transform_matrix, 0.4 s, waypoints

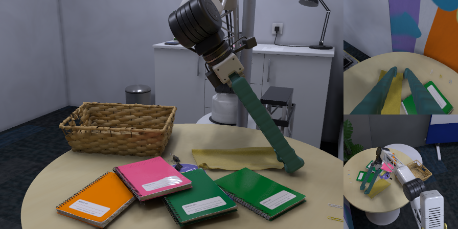R -334 909 772, -52 -26 -81, -44 90 -1, 37. Camera -399 1765 1146, 39 -87 -31, -91 -41 0
matrix: -0.729 -0.442 -0.523 -0.334 -0.355 0.897 -0.263 0.909 0.585 -0.006 -0.811 0.772; gripper: 0.037

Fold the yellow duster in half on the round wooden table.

matrix: -0.732 -0.441 -0.519 -0.334 -0.357 0.897 -0.260 0.909 0.580 -0.005 -0.815 0.772; gripper: 0.000
